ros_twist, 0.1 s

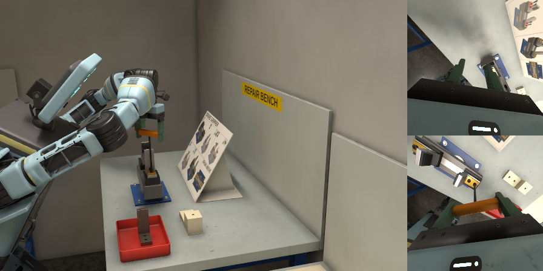R 478 69 1134, 0 1 -100, 82 -57 -1, 89. L 410 381 1101, 0 0 -100, 82 -58 0, 46. Base. Camera 568 -1381 1546, 7 96 -28, 100 -8 -2

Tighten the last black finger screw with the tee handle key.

right_twist: {linear: {x: -0.007, y: 0.003, z: 0.001}, angular: {x: 0.01, y: 0.00, z: -1.45}}
right_gripper: {position: 0.079}
left_twist: {linear: {x: 0.000, y: 0.000, z: 0.000}, angular: {x: 0.00, y: 0.00, z: 0.00}}
left_gripper: {position: 0.046}
cmd_vel: {linear: {x: 0.000, y: 0.000}, angular: {z: 0.00}}
